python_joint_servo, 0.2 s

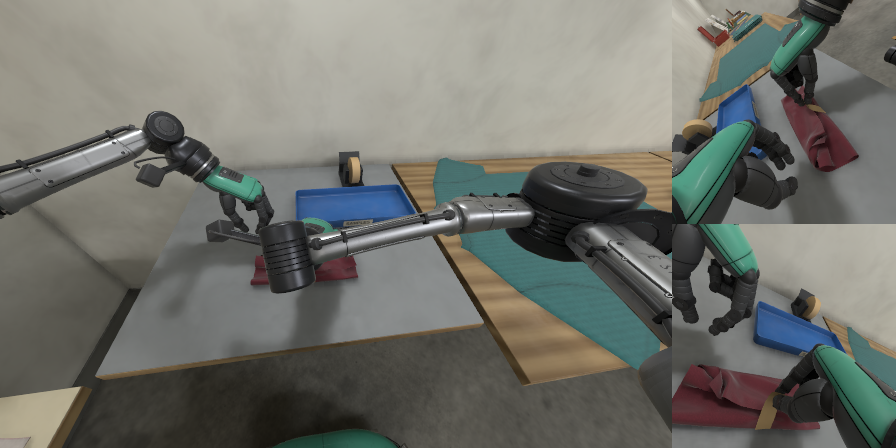R joints 96 24 -95 120 39 -103 118, 468 1 62, 17 5 -98, 92 -37 14, 0, tips 14 40 125, 16 52 126, 6 45 63, -10 43 56, -22 42 51. L joints 93 43 -81 81 116 -74 -55, 544 119 82, -9 0 -100, 1 100 0, 14, tips 15 -32 124, 23 -61 125, 6 -62 125, -10 -40 66, -22 -39 59. Torso joints 183. Base. Camera 177 -11 431, 71 -11 -69, -12 -99 3
right.servo_j([1.677, 0.412, -1.665, 2.103, 0.681, -1.799, 2.051])
right.gripper.move(0.000)
right.move_thumb(0.014, 0.040, 0.125)
right.move_index(0.016, 0.052, 0.126)
right.move_middle(0.006, 0.045, 0.063)
right.move_ring(-0.010, 0.043, 0.056)
right.move_little(-0.022, 0.042, 0.051)
left.servo_j([1.629, 0.753, -1.412, 1.419, 2.031, -1.296, -0.961])
left.gripper.move(0.014)
left.move_thumb(0.015, -0.032, 0.124)
left.move_index(0.023, -0.061, 0.125)
left.move_middle(0.006, -0.062, 0.125)
left.move_ring(-0.010, -0.040, 0.066)
left.move_little(-0.022, -0.039, 0.059)
torso.move(0.183)
base.move(0.000, 0.000, 0.000)

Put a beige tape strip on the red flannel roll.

right.servo_j([1.679, 0.408, -1.685, 2.100, 0.649, -1.795, 2.050])
right.move_thumb(0.016, 0.055, 0.120)
right.move_index(0.019, 0.039, 0.120)
right.move_middle(0.006, 0.044, 0.063)
right.move_little(-0.021, 0.041, 0.052)
left.gripper.move(0.015)
left.move_index(0.023, -0.062, 0.125)
left.move_ring(-0.010, -0.041, 0.066)
left.move_little(-0.021, -0.039, 0.059)
